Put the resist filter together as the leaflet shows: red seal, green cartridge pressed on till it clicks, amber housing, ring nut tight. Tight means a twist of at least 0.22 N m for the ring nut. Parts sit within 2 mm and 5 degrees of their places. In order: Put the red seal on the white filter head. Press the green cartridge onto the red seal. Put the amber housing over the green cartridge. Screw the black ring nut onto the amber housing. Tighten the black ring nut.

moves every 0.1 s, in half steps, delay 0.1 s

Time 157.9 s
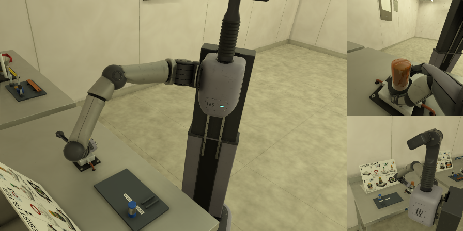C531 R417680473450571549569500572052t511507604i520572606m506571605r492535547e452602479

R502500500500520500500
R502498500500516500500
R502498502500512500500
hold
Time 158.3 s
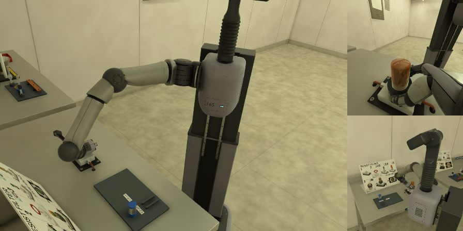C531 R417680473455572553577500564052t511507604i521572606m506571605r492536547e452605478

Rt507528495
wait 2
Rt504514499i499493500m499493499
R502498502t499500500i500500501m500499500
Rt500499500i500502500m500502500
Rt500498500i500503500m500503500
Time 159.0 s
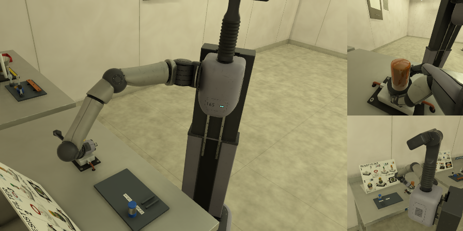C531 R417680473455571554577500564055t510505604i521573606m505572605r492536547e452605478

Rt501497500i500504500m500504500
Rt501492500i500507500m500507500r500499502
Rt502489500i499509500m500509500r500498505
Rt502493500i499506499r500498505
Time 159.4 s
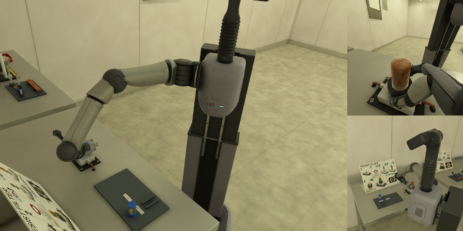C531 R417680473456571554578500563067t511499604i521579606m506578605r492535548e452605478

Rr500499505
Rt501501500r500500504
Rr500500503
Rr500500502
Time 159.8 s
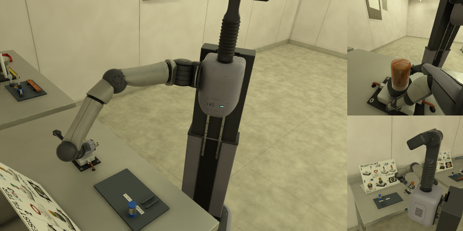C531 R417680473456571554578500563076t512495604i520583605m505583605r492534554e452605478

R506492497
R512482489
R519468480
R525458473
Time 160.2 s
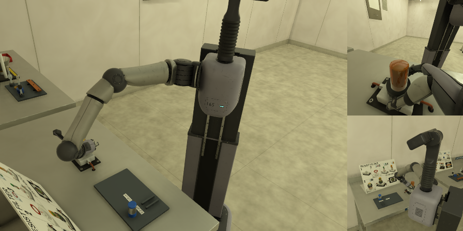C531 R418679472456571554578500563076t513495604i520583605m505583605r492534555e452605478

R528444468t500499500i500501500m500501500
R532430465
R534422465i500501500m500501500
R534418465m500501500e513446493
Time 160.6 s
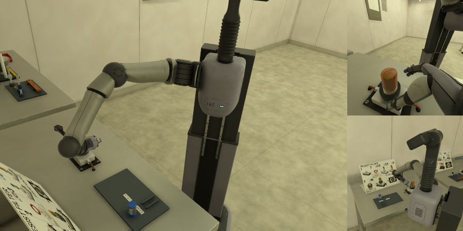C531 R423668466456572554578500563078t513494604i520584605m506584605r492534555e453597478

R531426470t500499500i500501500e520446480
R524440475e524452477
R517460484e519468480
Re510484490
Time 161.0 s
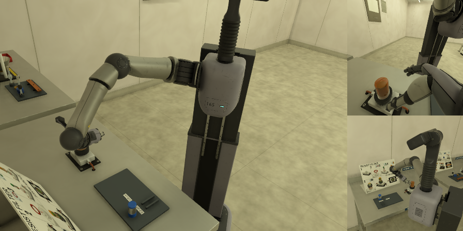C531 R427658461456572554578500563080t512493604i520585605m506585605r492534555e455590476

hold
hold
hold
hold
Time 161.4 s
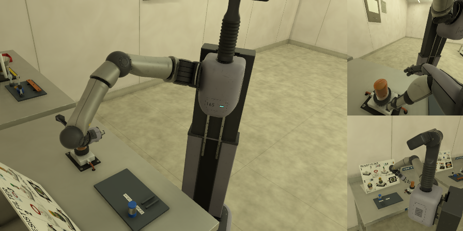C531 R428656461456571554578500563080t512493604i520585605m506585605r492534555e457588475

hold
hold
hold
hold
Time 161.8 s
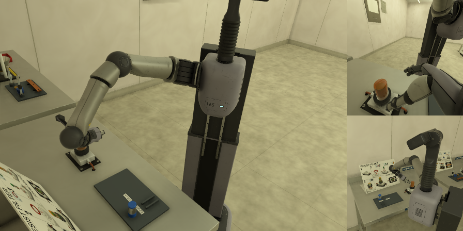C531 R428656461456571554578500563080t512493604i520585605m506585605r492534555e457588475

hold
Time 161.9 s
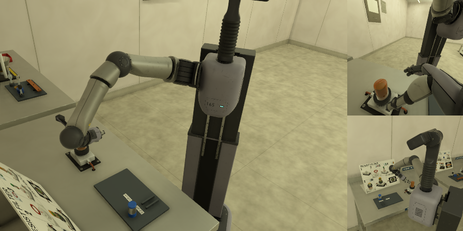C531 R428656461456571554578500563080t512493604i520585605m506585605r492534555e457588475

hold
hold
R502498502
done
